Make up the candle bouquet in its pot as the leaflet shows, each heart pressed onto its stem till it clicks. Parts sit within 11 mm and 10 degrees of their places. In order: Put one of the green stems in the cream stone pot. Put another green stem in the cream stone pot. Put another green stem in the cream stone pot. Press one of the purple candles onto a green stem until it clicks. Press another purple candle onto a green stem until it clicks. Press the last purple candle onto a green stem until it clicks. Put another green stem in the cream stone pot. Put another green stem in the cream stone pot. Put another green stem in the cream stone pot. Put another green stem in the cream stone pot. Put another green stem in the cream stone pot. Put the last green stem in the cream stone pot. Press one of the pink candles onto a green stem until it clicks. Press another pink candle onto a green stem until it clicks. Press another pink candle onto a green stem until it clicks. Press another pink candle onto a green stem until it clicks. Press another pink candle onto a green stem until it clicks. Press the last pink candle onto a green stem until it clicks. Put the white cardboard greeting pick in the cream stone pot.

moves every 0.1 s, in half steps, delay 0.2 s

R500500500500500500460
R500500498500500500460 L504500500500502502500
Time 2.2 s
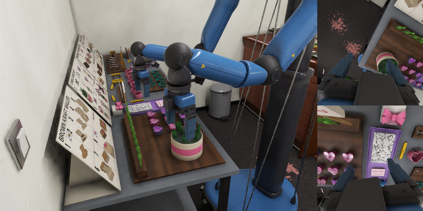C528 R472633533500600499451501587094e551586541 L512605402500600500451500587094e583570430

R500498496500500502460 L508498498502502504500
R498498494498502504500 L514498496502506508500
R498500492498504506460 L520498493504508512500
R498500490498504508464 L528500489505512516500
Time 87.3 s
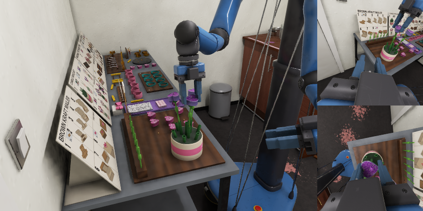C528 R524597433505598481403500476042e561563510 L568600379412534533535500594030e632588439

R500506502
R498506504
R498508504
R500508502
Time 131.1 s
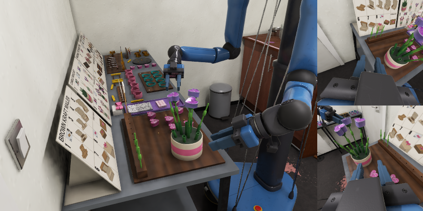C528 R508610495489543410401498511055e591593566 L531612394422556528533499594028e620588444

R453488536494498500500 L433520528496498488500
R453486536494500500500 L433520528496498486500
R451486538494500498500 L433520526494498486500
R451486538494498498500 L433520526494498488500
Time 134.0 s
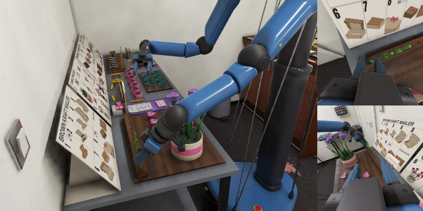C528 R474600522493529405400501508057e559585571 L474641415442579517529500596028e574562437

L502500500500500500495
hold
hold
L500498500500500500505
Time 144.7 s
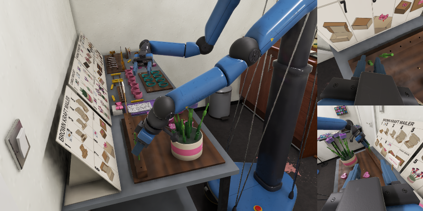C528 R474600522493529405400501508057e559585571 L472641425451585518535500594026e569558441

hold
L500500500500500500495
L500500500500500500495
L500498500500500500495
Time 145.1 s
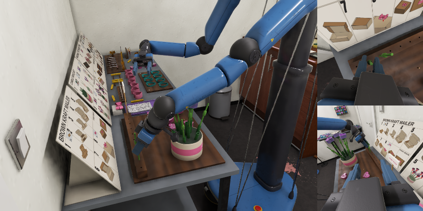C528 R474600522493529405400501508057e559585571 L472641425451585518535500594019e569558441

L500498500500500500495
L500500500500500500496
L500500500500500500497
hold
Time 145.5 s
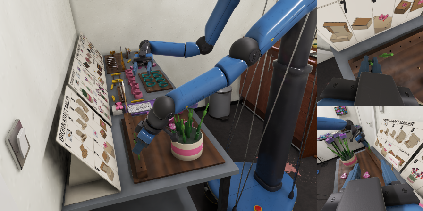C528 R475600522493529405400500508057e559585571 L472641425451585518535500594011e569558441

L502500500500500500497
hold
hold
L500492500
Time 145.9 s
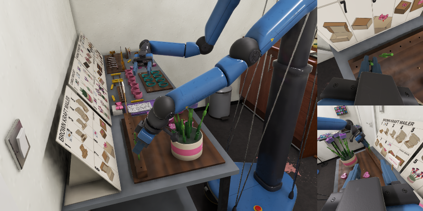C528 R474600522493529405400501508057e559585571 L472641425451585518535500594011e569558441

L500482500
L500470502
L502462502
L502458500
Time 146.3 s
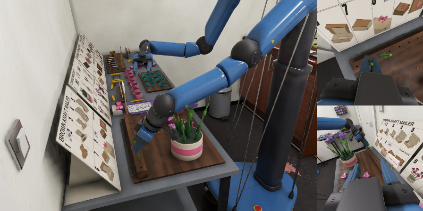C528 R474600522493529405400501508057e559585571 L472637425451585518535500594011e571561442

L502456500
L504456502500506498500
L506458502500512494500
L512468504500518492500
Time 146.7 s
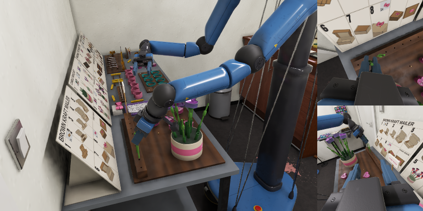C528 R475600522493529405400500508057e559585571 L473628426452586519536500593011e575565443

L518478505500526490500
L520482507502530488500
L522482511502530488500
L524482513504530490500
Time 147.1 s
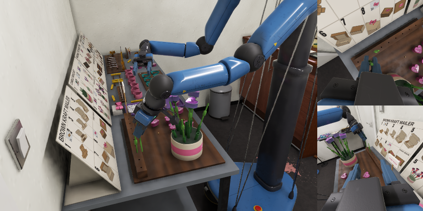C528 R474600522493529405400501508057e559585571 L476622427463589526552497585011e572561441

L527480515504530490500
L527478515504530492500
L527480517506528492500
L529480519508528492500
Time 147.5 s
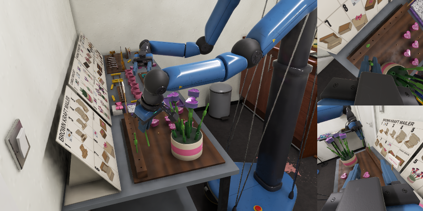C528 R474600522493529405400501508057e559585571 L482618430476590535570491571011e569558440

L531480521508530492500
L533482521510530492500
L533482521510530492500
L535484523510528494500
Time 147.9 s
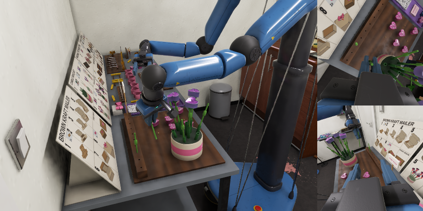C528 R474600522493529405400501508057e559585571 L488614434491589545583482553011e568555439

L537486525512528494500
L537488523514526494500
L533490519514524496500
L529496517510520496500
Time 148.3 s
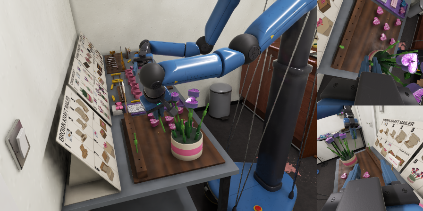C528 R474600522493529405400501508057e559585571 L496611439505585553591475532011e567554439

L522502513508514498500
L516510507506508498500
L510514504
hold
